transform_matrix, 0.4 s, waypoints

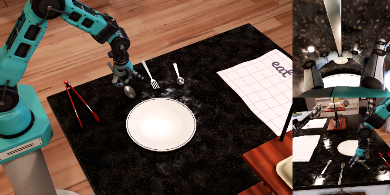R 467 -66 35, 5 1 -100, 98 17 5, 8, tips 0 -14 108, 19 75 117, 0 8 110, -19 75 117. Camera 20 -1114 1106, 32 62 -71, 88 -48 -2
matrix: -0.172 0.984 0.049 0.467 0.985 0.172 0.010 -0.066 0.001 0.050 -0.999 0.035; gripper: 0.008; thumb: 0.000 -0.014 0.108; index: 0.019 0.075 0.117; middle: 0.000 0.008 0.110; ring: -0.019 0.075 0.117

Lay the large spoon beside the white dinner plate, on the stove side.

matrix: -0.173 0.984 0.049 0.467 0.985 0.172 0.010 -0.067 0.001 0.050 -0.999 0.045; gripper: 0.000; thumb: 0.000 -0.011 0.106; index: 0.019 0.077 0.117; middle: 0.000 0.003 0.106; ring: -0.019 0.077 0.117
